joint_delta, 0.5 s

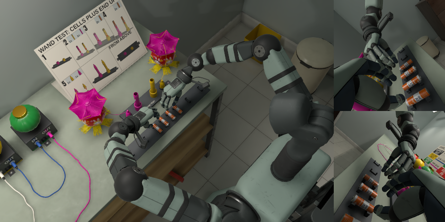R joints 121 16 17 83 -42 -33 -57, 535 -31 886, -6 35 -93, 17 93 34, 26, tips 13 20 105, 20 58 106, 5 58 105, -8 34 55. L joints 123 25 22 88 -31 -36 -65, 531 65 890, -4 -36 -93, -20 92 -34, 26, tips 13 -20 104, 20 -58 106, 5 -58 106, -8 -34 55. Torso joints 619. Base. Camera 53 430 2010, 36 -34 -87, -71 -70 -3

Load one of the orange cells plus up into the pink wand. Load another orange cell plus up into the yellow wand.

R531427463510511485427499t500500500r500500500 L532432459508512479423501t500500500m500499500r500500500 B500500500
